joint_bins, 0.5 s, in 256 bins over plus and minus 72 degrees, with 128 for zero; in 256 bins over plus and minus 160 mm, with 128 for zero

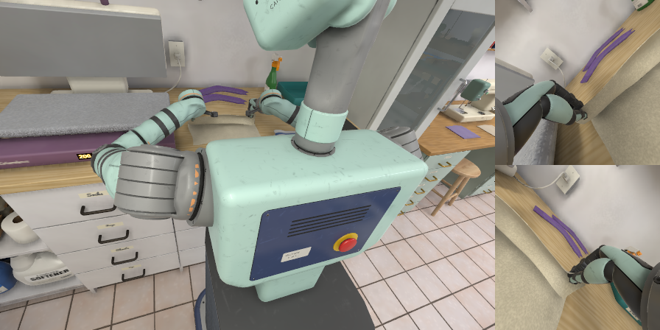R joints 53 34 -40 99 40 -90 82, 613 -122 651, 31 0 -95, 95 -1 31, 0, tips 11 38 105, 19 42 106, 3 41 107. L joints 54 36 -42 99 41 -88 83, 616 126 651, 31 0 -95, -95 1 -31, 0, tips 13 -35 104, 18 -43 106, 3 -41 106. Torso joints 259. Base. Camera -197 205 1133, 69 -30 -66, -29 -95 13

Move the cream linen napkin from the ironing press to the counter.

118 131 123 142 111 130 137 0 128 128 128 128 128 128 128 128 128 117 130 126 142 112 129 136 0 128 128 128 128 128 128 128 128 128 128 128 128 128
